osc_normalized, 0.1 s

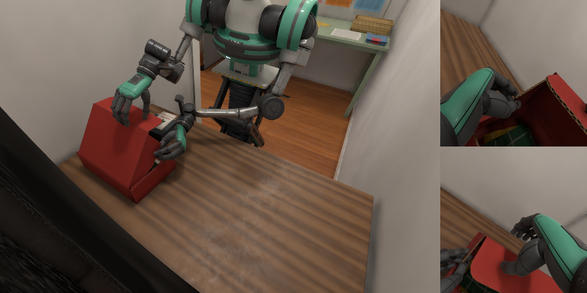R 577 -88 262, 29 1 -96, 96 2 29, 60, tips 15 9 124, 21 84 125, 4 84 125, -12 85 121, -28 87 109. L 575 -26 143, 92 -35 -21, -35 -94 -1, 0, tips 15 -39 124, 22 -52 125, 3 -52 124, -11 -48 120, -27 -50 109. Base. Camera 912 417 694, -62 -36 -70, -53 85 4

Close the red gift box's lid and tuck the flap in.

[0.000, 0.002, -0.002, 0.000, 0.000, 0.000, -0.25, 0.000, 0.000, 0.000, 0.000, 0.000, 0.000, 0.000, 0.000, 0.000, 0.000, 0.000, 0.000, 0.000, 0.000, 0.000, 0.000, 0.000, 0.000, 0.000, 0.000, 0.000, 1.00, 0.000, 0.000, 0.000, 0.003, 0.007, -0.001, 0.000, 0.000, 0.000, 0.000, 0.000, 0.000, 0.000, 0.000, 0.000, 0.000, 0.000, 0.000]
